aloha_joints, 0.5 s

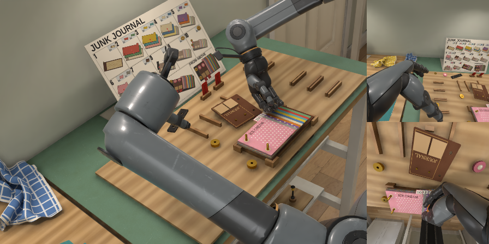R joints 90 41 -108 62 -31 88 -111, 502 -8 885, -76 61 -23, 6 -28 -96, 10, tips 17 33 123, 25 60 125, 6 60 124, -14 60 121. L joints 30 74 6 77 -84 84 -158, 573 377 1087, -2 -61 -79, -98 -12 12, 96, tips 17 13 122, 29 -106 123, 6 -107 125, -18 -107 121. Torso joints 554. Base. Camera 127 866 1581, 49 -63 -61, -84 -52 -14
[0.527, 1.290, 0.100, 1.349, -1.464, 1.469, -2.754, 1.00, 0.017, 0.013, 0.122, 0.029, -0.106, 0.123, 0.006, -0.107, 0.125, -0.018, -0.107, 0.121, 1.574, 0.711, -1.876, 1.090, -0.549, 1.528, -1.944, 0.10, 0.017, 0.033, 0.123, 0.025, 0.060, 0.125, 0.006, 0.060, 0.124, -0.014, 0.060, 0.121, 0.554, 0.000, 0.000, 0.000]

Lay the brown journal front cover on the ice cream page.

[0.521, 1.289, 0.103, 1.352, -1.464, 1.467, -2.755, 1.00, 0.017, 0.013, 0.122, 0.029, -0.106, 0.123, 0.006, -0.107, 0.125, -0.018, -0.107, 0.121, 1.585, 0.728, -1.903, 1.106, -0.535, 1.523, -1.961, 0.10, 0.017, 0.033, 0.123, 0.024, 0.060, 0.125, 0.006, 0.059, 0.124, -0.013, 0.060, 0.121, 0.555, 0.000, 0.000, 0.000]
